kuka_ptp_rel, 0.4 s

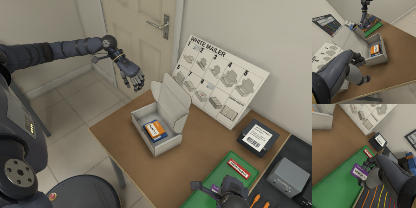R joints 20 55 -12 88 70 -64 -22, 551 -428 874, 0 0 -100, 91 42 0, 36, tips 15 20 124, 21 72 125, 4 71 125, -13 67 122, -28 67 109. L joints 45 47 -46 99 93 -62 -40, 525 143 934, 6 -20 -98, -28 94 -21, 40, tips 15 -19 125, 21 -74 125, 4 -74 125, -13 -75 122, -27 -77 109. Torso joints 704. Base. Camera 245 -478 1569, 37 55 -75, 84 -55 1

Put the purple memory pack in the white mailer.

R: PTP_REL {A1 -2.20, A2 0.39, A3 -0.09, A4 7.08, A5 -4.90, A6 -0.11, A7 9.90}
R: GRIP(22.0)
R: SET_index({index_x -0.3, index_y -1.0, index_z -0.3})
R: SET_ring({ring_x 0.9, ring_y -1.4, ring_z -0.3})
L: PTP_REL {A1 -0.03, A2 0.03, A3 0.02, A4 -0.01, A5 0.04, A6 0.01, A7 -0.05}
L: GRIP(39.7)
